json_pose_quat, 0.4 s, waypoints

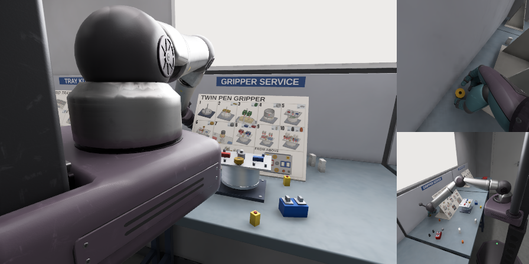R 713 329 27, 41 23 -88, 50 -86 0, 21, tips 15 22 124, 15 72 125, 6 43 74, -10 40 66, -21 39 60. Base. Camera -107 -240 311, 78 58 -23, 60 -80 1
{"arm": {"position": [0.713, 0.329, 0.027], "rotation": [0.061, -0.937, -0.253, -0.234], "gripper": 0.021, "thumb": [0.015, 0.022, 0.124], "index": [0.015, 0.072, 0.125], "middle": [0.006, 0.043, 0.074], "ring": [-0.010, 0.040, 0.066], "little": [-0.021, 0.039, 0.060]}, "base": [0.000, 0.000, 0.000]}

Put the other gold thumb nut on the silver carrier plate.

{"arm": {"position": [0.713, 0.330, 0.015], "gripper": 0.010, "thumb": [0.015, 0.029, 0.124], "index": [0.015, 0.065, 0.125]}}
